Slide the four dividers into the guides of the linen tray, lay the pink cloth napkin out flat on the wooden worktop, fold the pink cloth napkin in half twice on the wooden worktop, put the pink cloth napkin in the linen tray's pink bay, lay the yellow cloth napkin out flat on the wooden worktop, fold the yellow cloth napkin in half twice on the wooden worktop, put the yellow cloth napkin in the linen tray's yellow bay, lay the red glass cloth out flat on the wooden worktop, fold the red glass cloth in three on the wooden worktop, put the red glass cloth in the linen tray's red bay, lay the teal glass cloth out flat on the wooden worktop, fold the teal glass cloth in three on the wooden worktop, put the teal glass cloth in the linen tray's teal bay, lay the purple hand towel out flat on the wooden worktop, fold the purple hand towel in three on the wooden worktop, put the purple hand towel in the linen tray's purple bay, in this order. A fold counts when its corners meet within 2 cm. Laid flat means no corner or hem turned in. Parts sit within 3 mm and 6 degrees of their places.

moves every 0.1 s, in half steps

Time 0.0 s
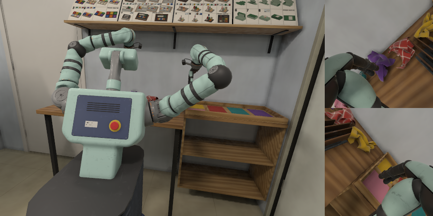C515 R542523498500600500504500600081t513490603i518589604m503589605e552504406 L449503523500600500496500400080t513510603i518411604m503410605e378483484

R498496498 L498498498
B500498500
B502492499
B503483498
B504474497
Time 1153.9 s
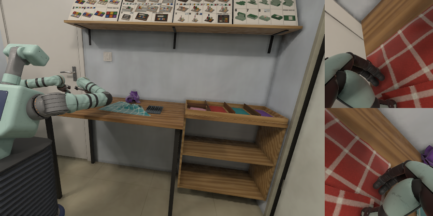C515 R359581572500600498537502593034t513516605i518563605m503563605e407555505 L300581582500600498509498400035t512485604i517437605m503437605e234548529

hold
hold
R500502498500504502500t500499500 L500502498500498502500
R500502498502508502500t500498500i500501500m500503501 Lt500501501i500499500m500499501
R500502496502502500500 L500502498500502500500
R500502496500494500500t500497500i500503500m500504501 L500502496500506500500t500502501i501498500m500498501
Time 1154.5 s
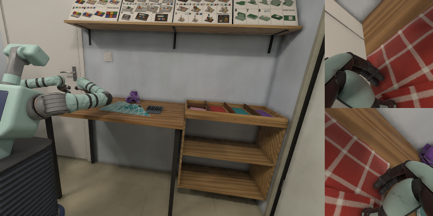C515 R359581572499600500540501592035t512516604i518563605m504563605e407555505 L300581582500600499510499400035t512485604i517437605m503437605e234548529

R502502496498490500500t500496500i500502500m500504501 L500502496500508500500i501498500m500497501
R502502496498490500500t500495500i500502500m500505501 L498502496500510500500t500504500i500498500m500496500
R501502494500490500500t500495500m500506501 L497502494498510500500
R501502494500490500500t500495500i500502500m500507500 L497502494498510500500t500505500i500499500m501496500
R502502496500490500500i500502500 L498502496500510500500t499506500i500498500m501495501
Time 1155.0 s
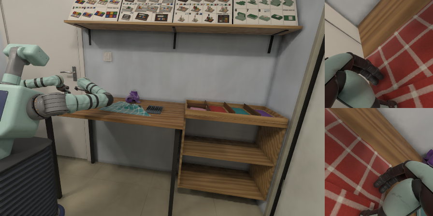C515 R359581571500600499532501595042t513511604i518566605m504566605e409556504 L300581582499600499502499400039t513486605i518434605m503434605e232549529

R502502496500490500500t500496500i500503500m499507500 L498502496500510500500t499506500i500498500m500495501
R503502494498490500500t500496500i500503500m499506501 L497502494500508500500t499507500i500496500m500494501
R503502494498488500500t499494500i500504500m499506501 L497502494500508500500i500496500m500493500
R503502496500488500500i500504500m500506501 L497502494500510500500t499506499i500496500m500492500
R503502496500490500500t499494499i500504500m500507500 L495502495500510500500t500506499i500497500m500491500
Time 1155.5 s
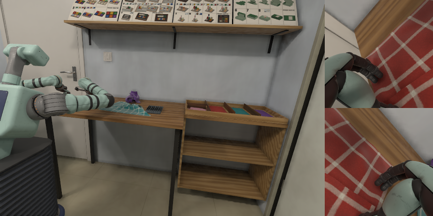C515 R359581570500600499521501598052t513506604i518571605m503572605e411557502 L299581580499600499492499400052t513493605i518429605m504429605e230550528

R503502494500490500500i500502500 L495502495500510500500t500506499
R501502494498490502500t499494499i500503500m500508500 L498502496500510500500t500506500i500496500m499492501
R501502494498492502500i500502500 L498500496498508500500m499493501
R501502494500492500500t500495500i500503500m500507500 L497500494498508500500t500505500i500495500m499491500
R501502494500490500500t500500501 L497502494500508500500t500501500i500498500m500493500
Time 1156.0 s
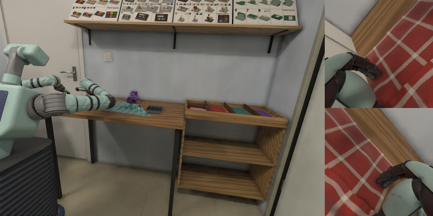C515 R360581568500600500512500599064t512500603i518575605m503578605e413558500 L299581579499600500484499401066t513501604i518424605m503421605e227551527

R502500496498492500500t501499501i500504500m500507500 L495502495500508500500i500497500m500493500
R502500496498492500500i500503500 L497500494498506500500
R501502494500492500500m500504501 L498500496498506500500m500497500
hold
Rt499501500i500499500 L500502498t500500501m501500500
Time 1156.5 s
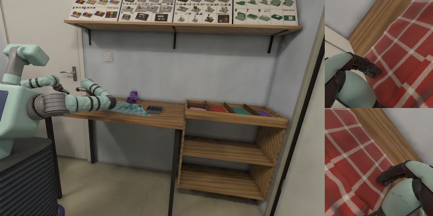C515 R360581567500600500506500600068t514500605i518579605m503583605e415559499 L298581579499600500478499402069t513501604i518421605m503416605e226552526

Rt499507500i500496500m500497500
Rt499514500i500492500m500494500 Lm500502501
Rt500518500i500489501m500492500 Lt500498500i500501500m500500501
Rt500515499i500491500m500491500 Lt500491501i500506501m500504501
Rt500509500m500493500 L500502498t500484500i500511501m500507500
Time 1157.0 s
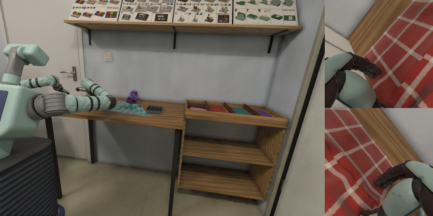C515 R360581567500600499506501600046t513513605i518568606m503576605e415559499 L298581578499600500478499402066t513499605i518423606m503416605e226552526

Rt500505499i500496499m500493500 Lt501479499i500513500m500509500
Ri500497500m500494500
Ri500497500m500495500 Lt501487498i500509499m500508500
R500502500t500502500 Lt500490497i500509498m500510499
R500496498t500499501i500502500m500499500 L500498500t500497499i500504499m500506500
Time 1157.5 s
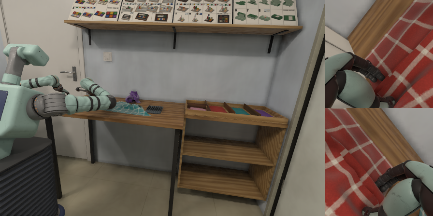C515 R360581568500600499506501600036t513517604i518563605m503568605e415559499 L298581578499600499478499402031t513478604i518438605m503429605e226552526

R500490498t500498501i500502500m500498500 L498490500t500504500i500499500m500505500
R502482502t500490500i500508500m500504500 L498482502t499515502i500489501m500497501
R503476506502500500500t500496500i500502500m500498500 L500476504502500500500t499509501i500495500m500501500
R504470514510502499500t500493500i500505500m500504500 L503472512510498497500t500510500i500493500m500497500
R507468525518506498500t500498500i500501500m501500500 L505470522520496496500t500502500i500499500m500501500
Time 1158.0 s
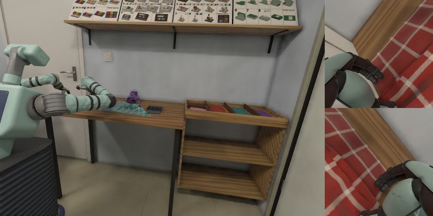C515 R361577570500600502506498600045t513511605i518568605m503569605e414557500 L298577581500600502479502402043t513488604i518433605m503432605e226550526

R508470533522506499500t500493500i500507500m500507500 L506470530524496495500t500507500i500494500m500495500
R507470537524506497500t500498500i500501500m500501500 L506472532524496495500t500501500i500499500m500499500
R506470536524506497500t500494500i500506500m500506500 L506472532524494495500t500506500i500494500m500494500
R506472534524506497500i500504500 L506472532524494495500t500501500i500499500m500499500
R506476530520506498500 L505474528520496496500t500505500i500495500m500495500
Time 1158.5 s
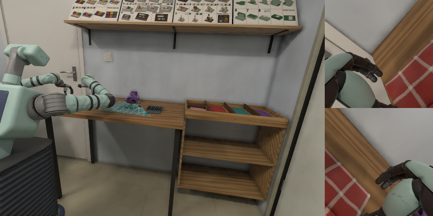C515 R363570580503598521511479597057t513505605i518574606m503574605e412557501 L300570590503598522484522404054t513493604i518427605m503427605e228550527

R503478524514504498500 L505478522514498498500t500504500
R500486514508502499500 L501486512508498499500
R500494504
R500496498502500500500
hold
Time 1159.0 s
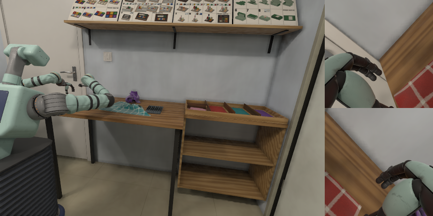C515 R363566585505595529514470595062t513502605i518577606m504577605e411557502 L300567594504595530486530406061t513497604i518424605m503424605e229551528

hold
B495500500
B483500500
L499492494502500500500 B469500500
L499486488 B457501500
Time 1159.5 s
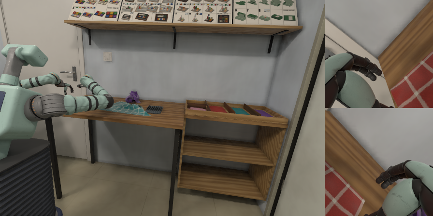C515 R363567579504596529514471595062t513502605i518577606m504577605e410556495 L299567588504595530486530406061t513498604i518424605m503423605e228550520

B448501500
B443501501
B440501501
B441501500
B446500500
